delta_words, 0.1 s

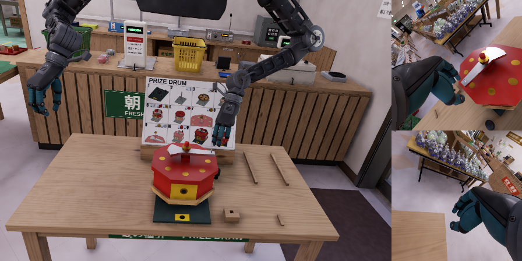R -413 374 754, 0 100 0, -44 0 -90, 22, tips 15 29 124, 24 66 126, 7 65 125, -10 41 66. L 134 477 842, -2 100 1, 29 0 96, 40, tips 14 -20 124, 24 -74 126, 6 -74 125, -10 -40 66. Base. Camera 1516, 5 47 88, 99 -10 0

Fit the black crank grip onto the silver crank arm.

R right 0 tipaway 0t500500500i500500500m500500500r500499500 L right 27 down 11 away 17 ccw 3 tipright 1 open 1t500500500m500500500r500500500 B500500500
